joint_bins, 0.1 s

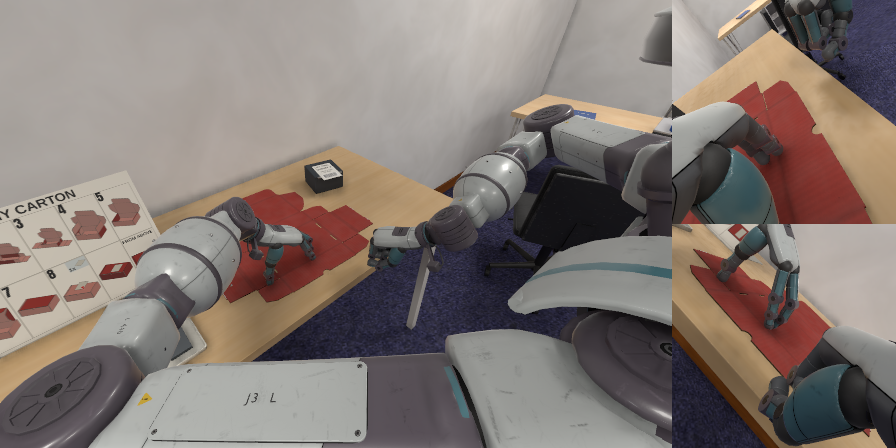R joints 108 45 -111 137 11 -73 87, 561 -29 839, 25 1 -97, 89 39 23, 0, tips 47 78 128, 30 53 79, 7 50 80. L joints 104 53 -89 96 112 -54 -57, 708 177 841, 1 -3 -100, -5 100 -3, 119, tips 25 12 151, 30 -130 154, 6 -130 156. Torso joints 421. Base. Camera 144 453 1480, 62 -48 -62, -62 -78 -1

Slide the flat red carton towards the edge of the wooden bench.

136 132 126 119 141 146 114 0 128 128 128 128 128 128 128 128 128 130 127 129 126 130 124 126 239 127 128 128 128 128 128 128 129 128 128 128 128 128
